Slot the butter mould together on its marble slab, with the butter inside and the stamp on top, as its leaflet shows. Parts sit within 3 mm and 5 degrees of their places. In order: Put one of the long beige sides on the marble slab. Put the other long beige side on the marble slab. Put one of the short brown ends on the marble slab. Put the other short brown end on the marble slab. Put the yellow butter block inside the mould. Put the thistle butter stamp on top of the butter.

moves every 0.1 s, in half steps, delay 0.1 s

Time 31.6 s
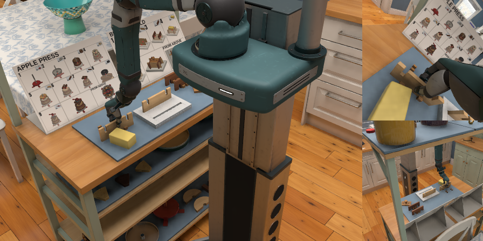C536 R423727566500600500431500572007t515534625i521556626m504556626e458588535

Rt501509497i499495497m500498498
Rt501515495i499492496m500497498
Rt502518494i499490495m500496498
hold
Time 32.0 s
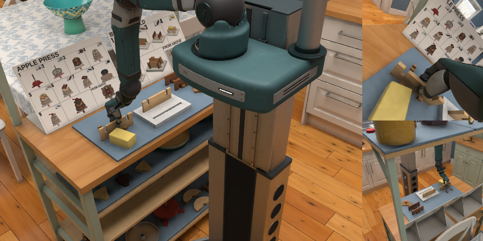C536 R423727566500600500431500572005t515535624i521555626m504556625e458588535

Ri499488495m501495497
Rm501495498
hold
hold
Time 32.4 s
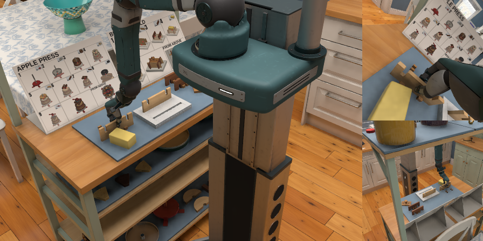C536 R424727566500600500431500572005t515535624i521555626m505556625e458588535

hold
hold
R499500498
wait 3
R499494498
R501490497
R502482499
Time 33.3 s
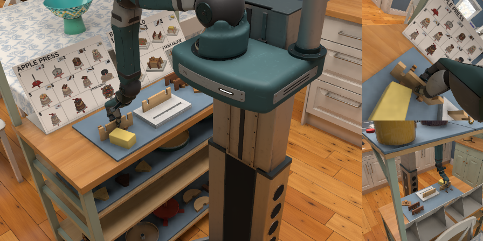C536 R423727566500600500431500572005t515535624i521555626m505556625e458588535

R502476499
R500474500
R499474498
R500474500
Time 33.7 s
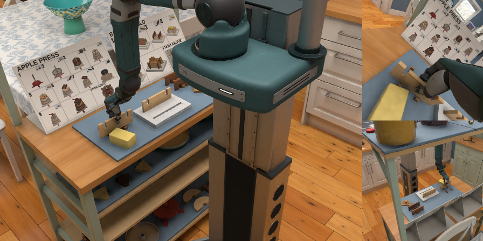C536 R424722565500600500431500572005t515535624i521555626m505556625e457584535

R500476500
R500480500
R502486499
R500492500
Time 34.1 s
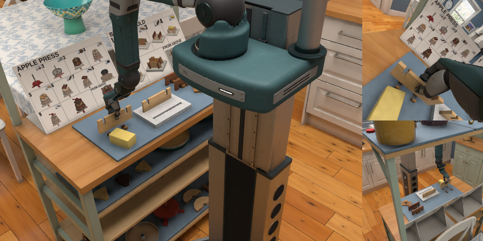C536 R424718565500600500431500572005t515535624i521555626m505556625e457579535

hold
hold
R500494500
R503488501
R509482496
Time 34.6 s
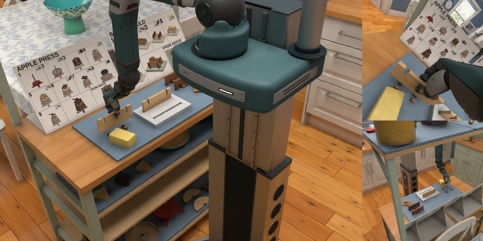C536 R424717565500600500431500572005t515535624i521555626m505556625e457577535

R516478491
R524480488
R531486486502502499500
R533494482
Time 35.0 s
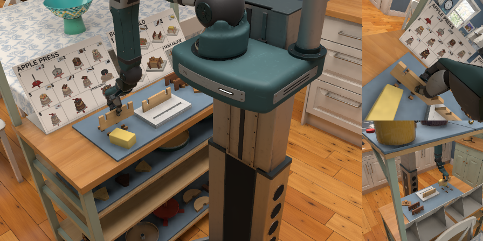C536 R427713564500600501431500573005t515535624i521555626m505556625e458573536

R533498482
R532500483
R530502484502500499500
R522502490
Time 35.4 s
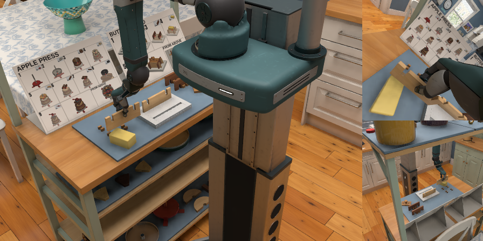C536 R434712560501600501432500573005t515535624i521555626m505556625e460571537

R514502493
hold
hold
hold
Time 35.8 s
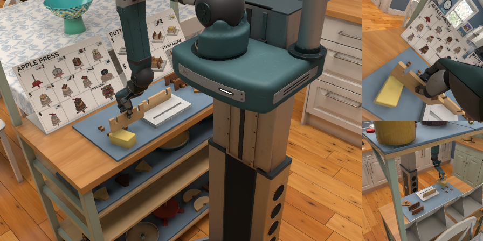C536 R437712559501600502432499573005t515535624i521555626m505556625e460572537

B497500500
B487500501
B473500501
R505498504 B459500500
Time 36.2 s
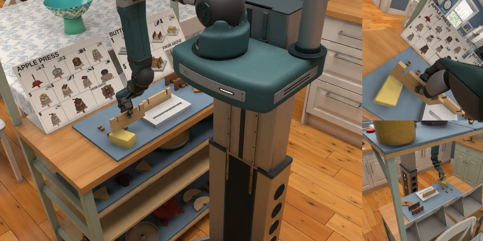C536 R438712559501600502432499573005t515535624i521555626m505556625e462572539

B448500499
B440500500
B437500500
B439500500
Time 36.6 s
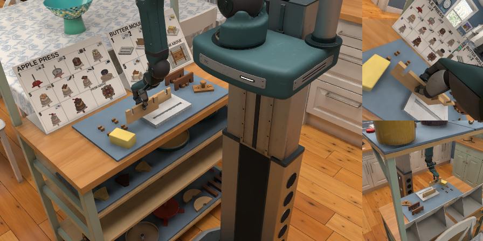C536 R453712574501600502432499573005t515535624i521555626m505556625e476572553

B444500500
B452500501
B463500501
B477500500
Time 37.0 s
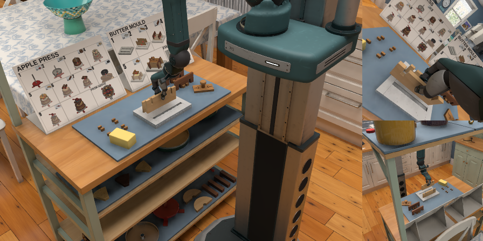C536 R471712590501600502432499573005t515535624i521555626m505556625e494572569

hold
hold
hold
hold
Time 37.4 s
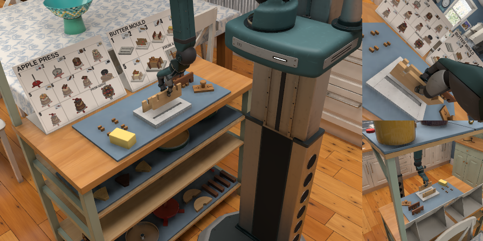C536 R475712594501600502432499573005t515535624i521555626m505556625e498572573

hold
R502502499
R501506497
R501514497
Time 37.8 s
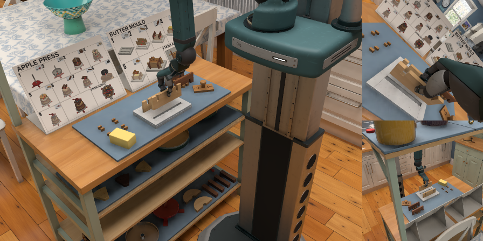C536 R475712594501600502432499573005t515535624i521555626m505556625e498572573

R503518501
R503522501
R500524500
R499526498
